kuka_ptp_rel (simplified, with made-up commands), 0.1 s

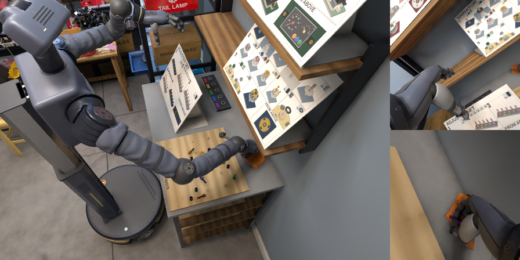R joints 42 42 -54 55 48 -34 2, 647 -413 0, 3 -18 -98, 99 17 0, 0, tips 17 37 106, 19 54 107, 7 44 65, -10 42 58, -21 41 53. L joints 73 25 -41 125 42 -100 47, 511 46 491, 38 -16 -91, -85 34 -41, 96, tips 15 12 123, 21 -106 124, 4 -106 125, -13 -107 122, -28 -104 102. Torso joints 789. Base. Camera 74 -769 1082, 33 48 -81, 82 -57 -1

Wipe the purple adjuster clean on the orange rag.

R: PTP_REL {A1 -1.36, A2 1.41, A3 0.33, A4 2.41, A5 -0.93, A6 -0.14, A7 1.53}
L: PTP_REL {A1 -0.06, A2 0.05, A3 0.01, A4 -0.10, A5 0.00, A6 0.12, A7 -0.08}
